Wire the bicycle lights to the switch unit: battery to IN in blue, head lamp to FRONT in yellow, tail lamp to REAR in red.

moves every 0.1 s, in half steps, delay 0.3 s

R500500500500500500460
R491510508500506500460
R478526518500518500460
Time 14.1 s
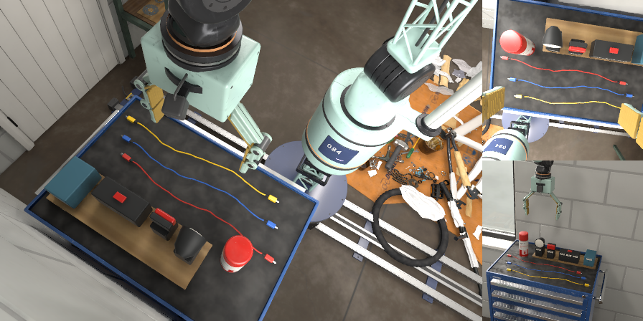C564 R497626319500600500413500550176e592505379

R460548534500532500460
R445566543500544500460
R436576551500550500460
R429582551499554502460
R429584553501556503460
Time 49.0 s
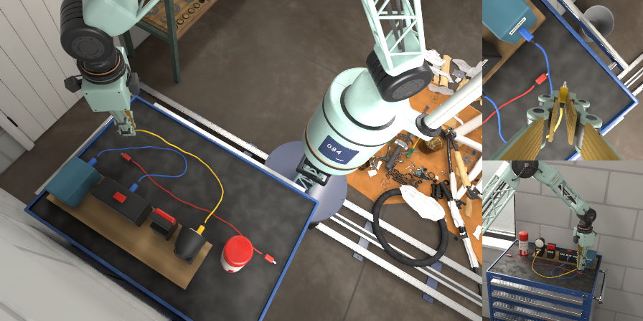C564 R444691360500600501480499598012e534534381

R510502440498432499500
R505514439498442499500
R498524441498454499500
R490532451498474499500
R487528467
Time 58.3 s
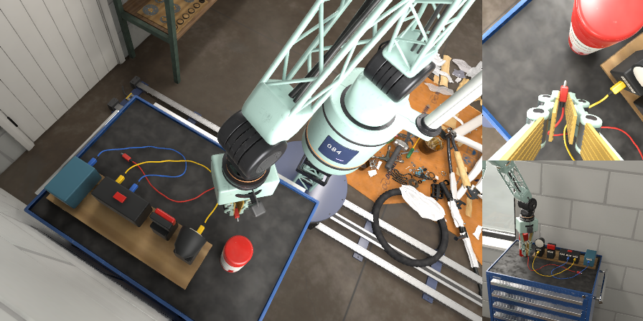C564 R516692309502600499401502484012e573517357

R398528504503556505500
R430534489501534504500
R463536478
R486522483500502506500
R496510492
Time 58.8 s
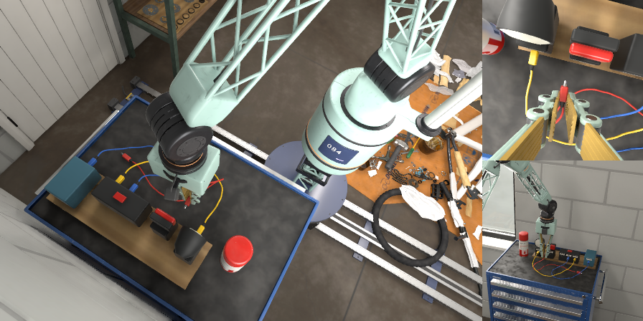C564 R487694315502600500411502545012e556525358

hold
hold
R499502497
R499502496
R499502491
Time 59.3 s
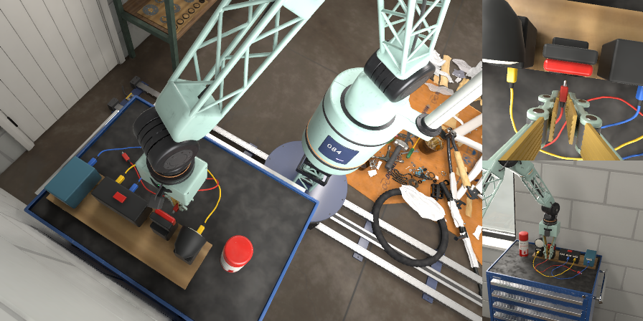C564 R482699312500600500414500550012e552529355

R497500491
R495500490
R492500491
R493500489
R495500490
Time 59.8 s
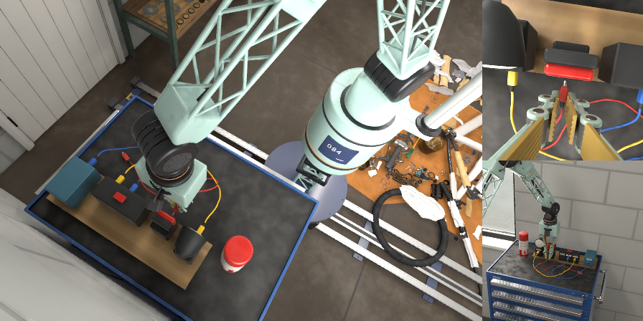C564 R482699311500600500413500550012e551529354

R495500490
R493502489
R492500487
R490500484
R490500484
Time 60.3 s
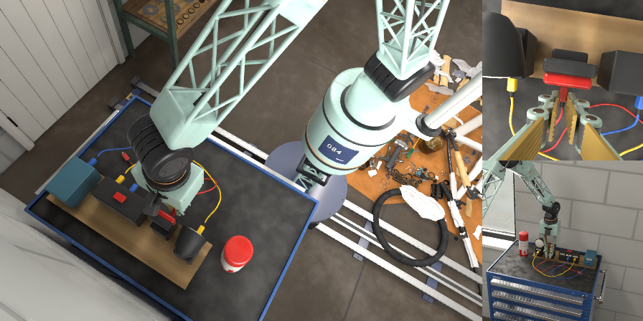C564 R481699309500600500413500550012e550530353

R493502487
hold
hold
R497500497
R499500504
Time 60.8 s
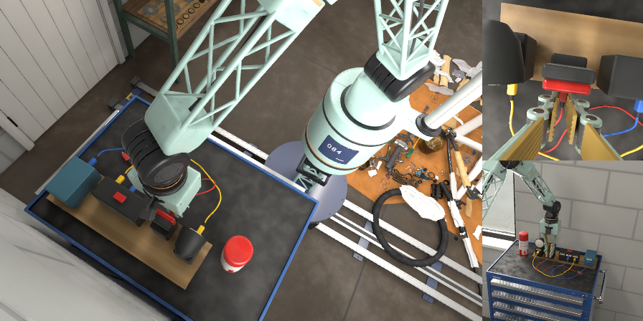C564 R480699307501600502414500550012e550531351

R501500504
hold
hold
R501498503500500500526
hold
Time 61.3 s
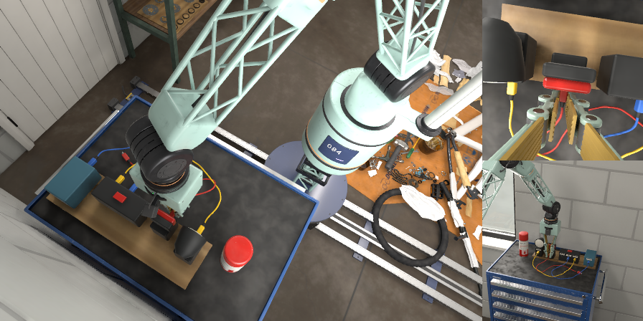C564 R480699308500600500413500550012e550530353

hold
hold
hold
hold
R502490507
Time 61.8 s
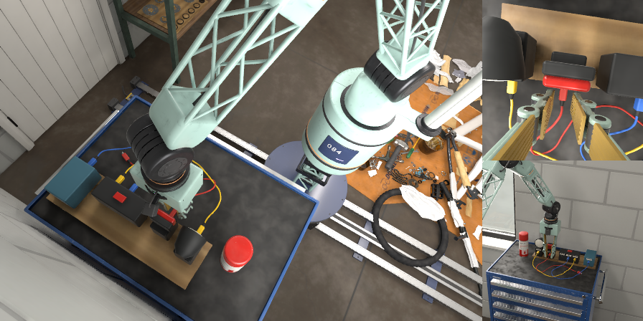C564 R480699308500600499414500550037e551530353

R509470519500504500500
R499460535500518500500
R474466549500542500500
R449484555501560498500
R438496556501568498500
R437500556503570499500
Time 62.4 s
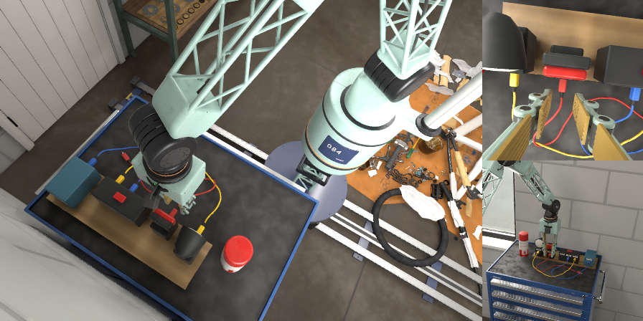C564 R481694312499600499416500555038e554527356

R435504553502572501500
R437504556502572501500
R437506560502572501500
R436506558501570503500
R441508555501570503500
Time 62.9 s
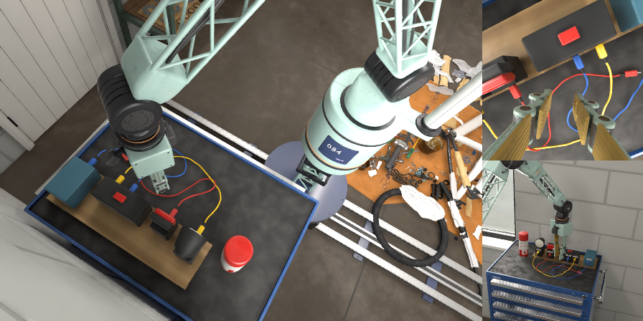C564 R466692326501600499461501592038e546529364

R442504551503570503500
R443504549503566503500
R449504543501556503500
R465502533501542503500
R479500519501526503500
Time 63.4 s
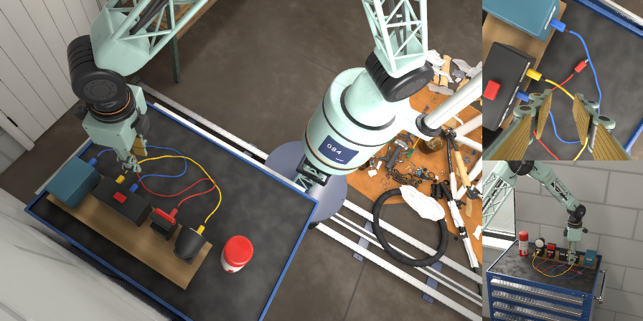C564 R450693341501600499525501597038e536534371

R492500506
R497500501
R500500500
hold
R500504500500504500486
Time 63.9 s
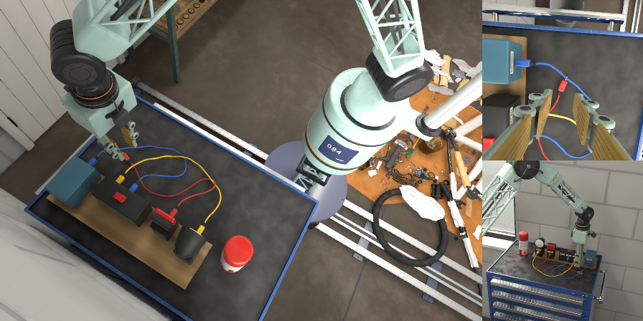C564 R442693348501600499556500583038e531537375

R498510499500512500500
R497520497500520500500
R495528494500528500500
R497538495500530500500
R497550497500526500500
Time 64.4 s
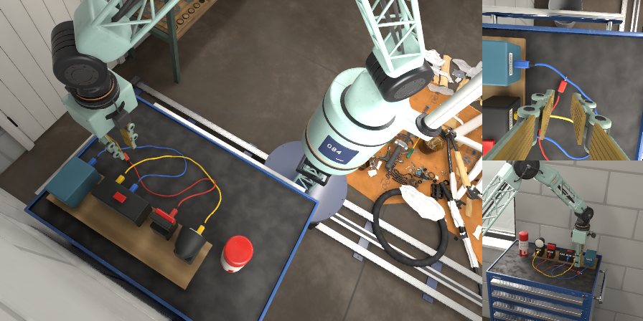C564 R442694348500600500559500581025e531537375

R499554497500516500500
R499548496
R499530496
hold
hold
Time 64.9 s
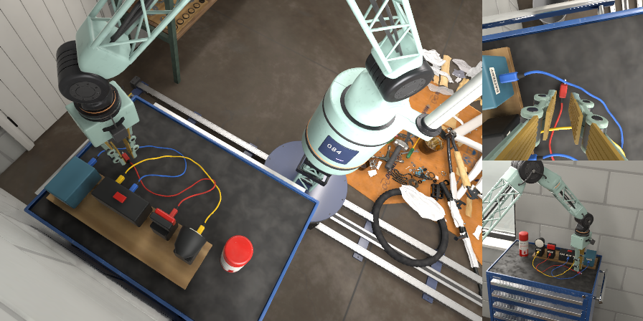C564 R441704347501600500574500567024e525543372

hold
R500500500499500502476
hold
R500500500
hold
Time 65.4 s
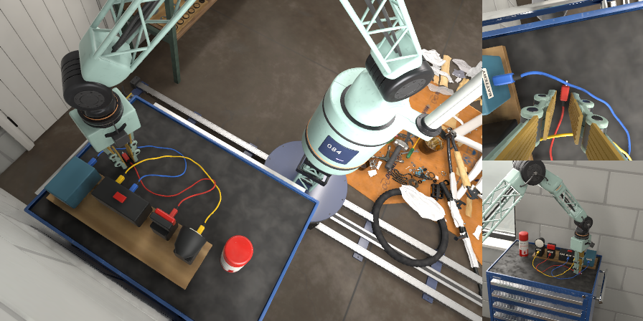C564 R441709346500600500575500566024e524544372

hold
hold
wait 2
R503474497
R508446494500498500500
R516418488501484498500
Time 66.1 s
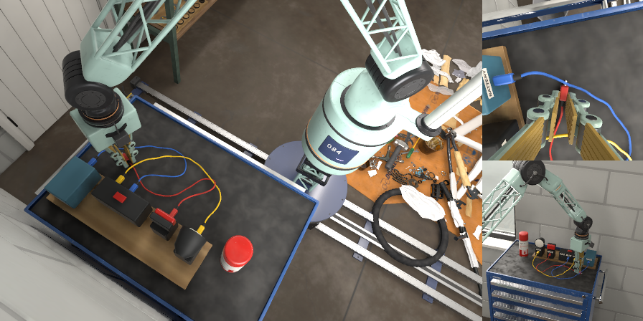C564 R441709346500600500575501566012e524544372

R522414482501468498500
R530438478503450499500
R534470477503436499500
R532496477501428498500
R532500479501428498500
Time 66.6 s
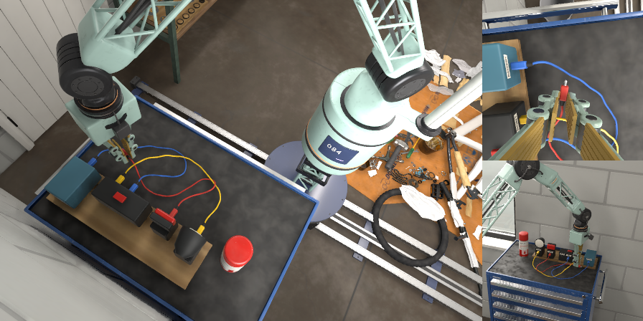C564 R444695344499600499567501574012e532537373

R531500480499428497500
R532502479499430497500
R532502479499430497500
R534502477501430498500
R534500479501430498500
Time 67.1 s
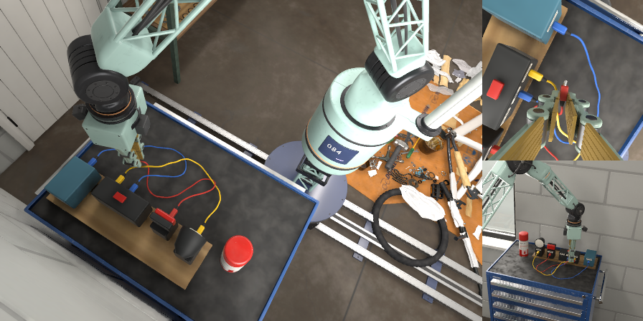C564 R452691338499600500511500599012e539532370

R532500479501428498500
R532502479499428497500
R531504476498430499500
R522512471498438499500
R511522464498448499500
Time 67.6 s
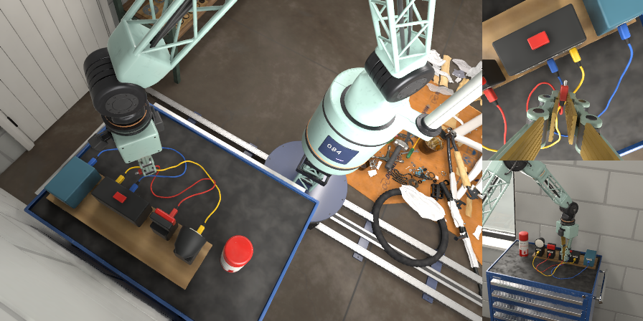C564 R461691333500600500449499586012e543530367

R499530464501470498500
R492530472
R492520485498498499500
hold
hold
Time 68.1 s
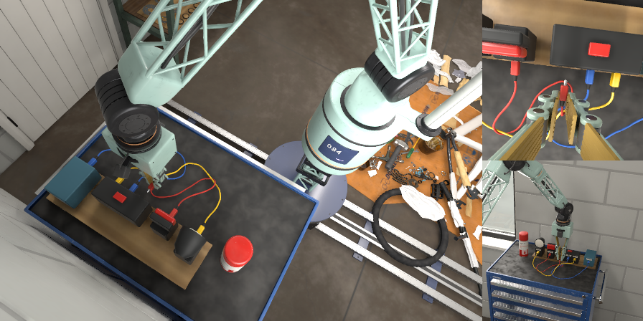C564 R465695326500600500415500552012e544531362

hold
hold
R497500497
R496500492
R494500492
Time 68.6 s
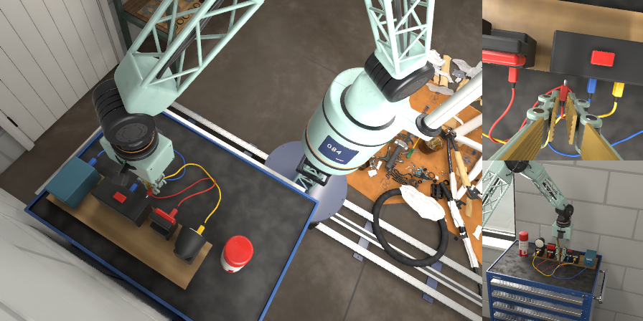C564 R464698323500600500414501550012e542533361

R496500492501500503500
R496502492
R497502491
R495502490
R495500490
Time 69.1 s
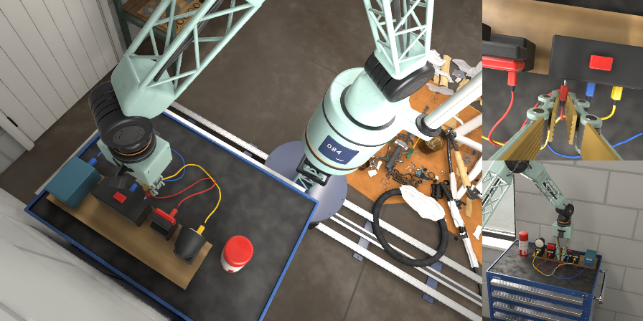C564 R463698322500600500414500550012e541534360

R492502491
R491502489
R491502489
R490502486
hold
